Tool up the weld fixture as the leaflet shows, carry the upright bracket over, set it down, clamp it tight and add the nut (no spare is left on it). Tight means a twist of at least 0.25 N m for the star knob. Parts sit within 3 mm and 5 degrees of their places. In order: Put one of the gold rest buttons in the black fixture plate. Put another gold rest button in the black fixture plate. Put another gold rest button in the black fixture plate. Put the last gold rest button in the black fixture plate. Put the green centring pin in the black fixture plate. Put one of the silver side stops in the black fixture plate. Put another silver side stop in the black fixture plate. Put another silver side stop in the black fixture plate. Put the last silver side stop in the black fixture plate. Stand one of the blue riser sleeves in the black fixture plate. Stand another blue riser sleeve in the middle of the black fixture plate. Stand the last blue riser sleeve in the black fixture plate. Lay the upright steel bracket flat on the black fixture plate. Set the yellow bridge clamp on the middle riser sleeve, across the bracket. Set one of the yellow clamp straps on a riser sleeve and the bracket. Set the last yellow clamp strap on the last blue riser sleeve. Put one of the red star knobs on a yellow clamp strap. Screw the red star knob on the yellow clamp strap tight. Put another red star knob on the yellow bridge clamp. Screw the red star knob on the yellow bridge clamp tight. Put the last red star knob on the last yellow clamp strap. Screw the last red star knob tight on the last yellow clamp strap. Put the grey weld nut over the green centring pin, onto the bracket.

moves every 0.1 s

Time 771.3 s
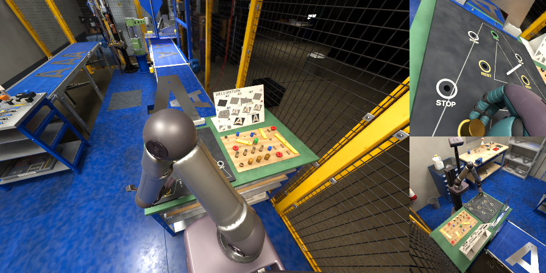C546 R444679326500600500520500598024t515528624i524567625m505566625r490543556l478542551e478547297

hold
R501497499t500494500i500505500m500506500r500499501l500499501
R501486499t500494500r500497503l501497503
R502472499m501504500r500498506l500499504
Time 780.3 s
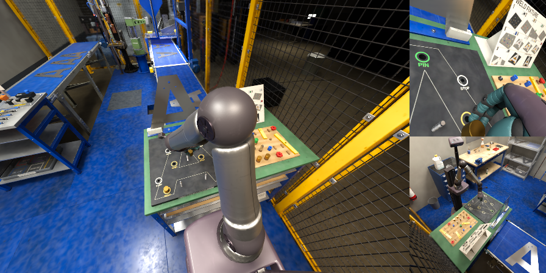C546 R471653368500600500543500590019t514529624i523563626m505563625r490542556l478541551e503537297

R435508497500481501500
R440517497500482500500
R453530497500486500500
R468540498500490501500e469522523
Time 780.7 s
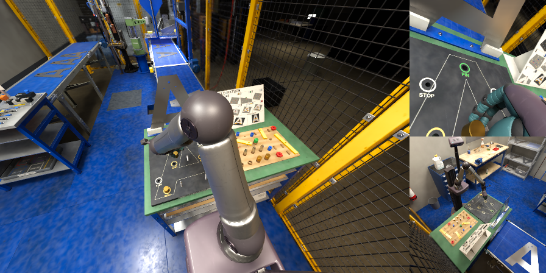C546 R451658367501600499524500597019t514529624i523563626m505563625r490542556l478541551e494542303

R483542498t503530488i498481493r500501500l500500499e472522520
R493537499e477519516
R499524499e485513510
hold
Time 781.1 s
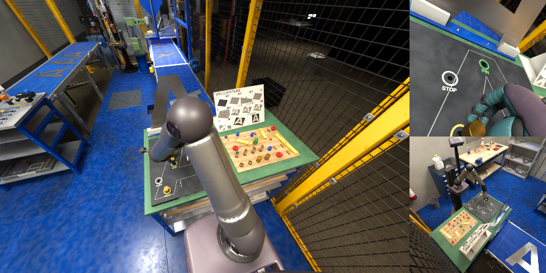C546 R446671367500600499519501598018t513529624i526561626m505564625r490543556l478541551e486548308

hold
hold
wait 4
R502499500t505530488
hold
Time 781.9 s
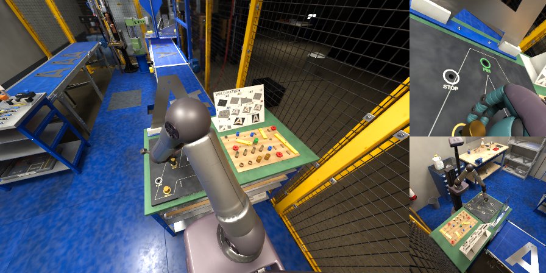C546 R446672367500600499519501598018t513529624i526561626m505564625r490543556l478541551e486548309

hold
R502503501
R502508502
R501512502
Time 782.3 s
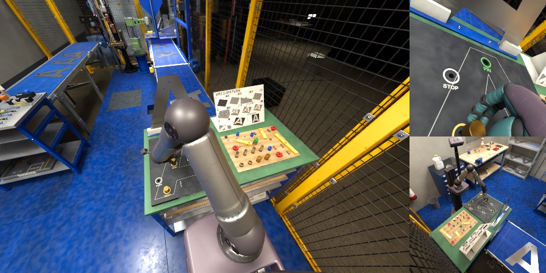C546 R447674368500600499519501598018t513529624i526561626m505564625r490543556l478541551e485549309

R501513501t506530488i495483493
R501512500
R503512500
R502507500501500500500
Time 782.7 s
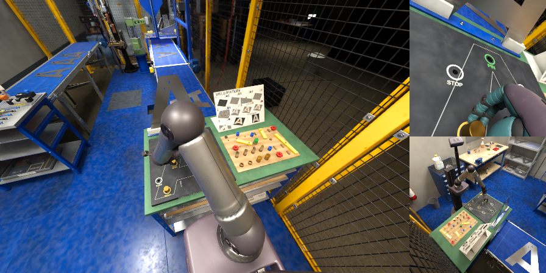C546 R447678368500600499519501598019t515529624i525561626m505563625r490543556l478541551e482551311

hold
R502501500
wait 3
Rt502517495i498491497m501493497
Rt500501500i500500501m500500501
Rt500498500i500502500m500502500
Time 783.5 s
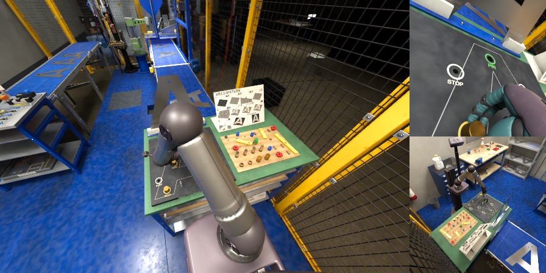C546 R446678368500600500519500598020t515527625i525562626m505563625r490543556l478541551e481552311

Rt500497500i500504500m499504500
Rt500496499i500508499m500507499r500499502l500499501
Ri499508499m501505500r500499504l501498505
Ri499504500l501499504
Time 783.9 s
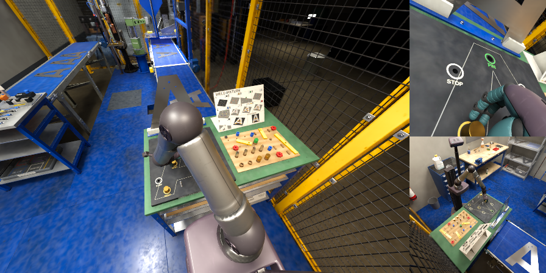C546 R447679368500600500519500598030t515523624i525568625m505568625r490542557l478541551e481552311

Rt500501500r500499506
R501492499t500498500i500503500m500504500l500499504
R501479499m500504500r500499505l500499504
R501464499r500500502l500499504
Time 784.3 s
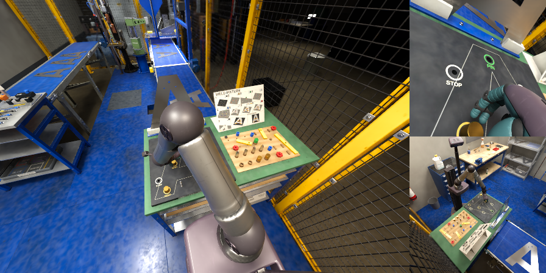C546 R447677368500600500520500598037t514521624i524572625m506573625r490541564l478539558e483551310

R502451499r500500502
R512448500
R528453501500499500500
R546465502499498500500
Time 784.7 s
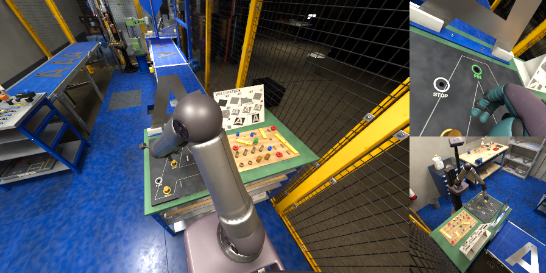C546 R450661368500600500519500598038t514520624i524573625m506574625r490541566l478539560e493543304

R560479503499497500500
R569490503500497500500
R572496503500497500500
R573498502500497500500
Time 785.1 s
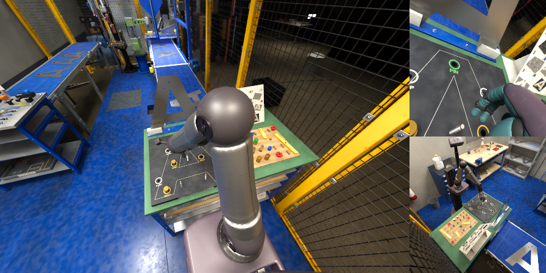C546 R470656370500600500516500599038t514520624i524573625m506574625r490541566l478539560e504537297

R573498502500497500500
R573498502500497500500
R573498502500497500500
R573498503500497500500
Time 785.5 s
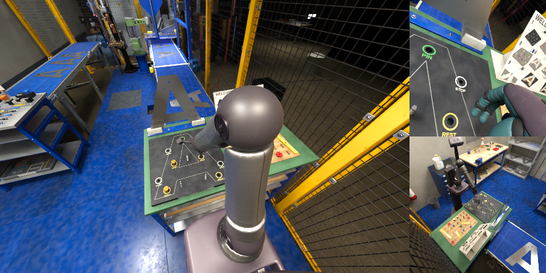C546 R493655371500600500512500599038t514520624i524573625m506574625r490541566l478539560e512534292

R573498503500497500500
R573498503500497500500
R573497502500497500500
R573497502500497500500e507501506
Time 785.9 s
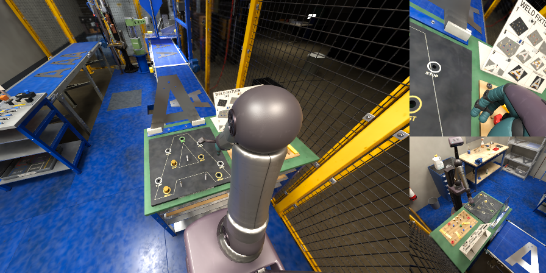C546 R517655372499600500509500600038t514520624i524573625m506574625r490541566l478539560e516533291

R573498502500497499500
R572498503500497499500
R573498503500497499500
R573498503500497500500
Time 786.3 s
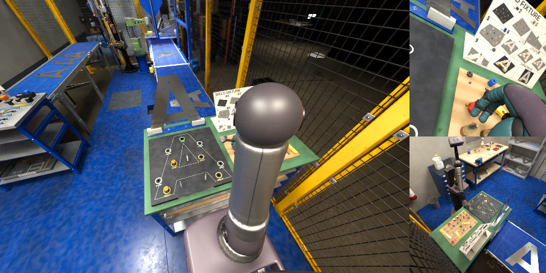C546 R540655373500600500505500600038t514520624i524573625m506574625r490541566l478539560e519534296

R573498503
R573498503500497500500
R572499502500497500500
R567507502
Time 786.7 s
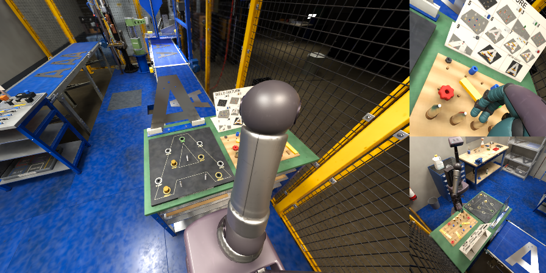C546 R564654375500600499502501600038t514520624i524573625m506574625r490541566l478539560e524538305

R558520501501498500500
R543531501
R526535500
R512529500
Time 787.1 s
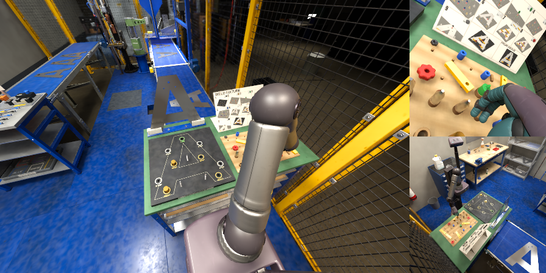C546 R579662375499600500500500600038t514520624i524573625m506574625r490541566l478539560e533545317

R504518499
hold
hold
hold
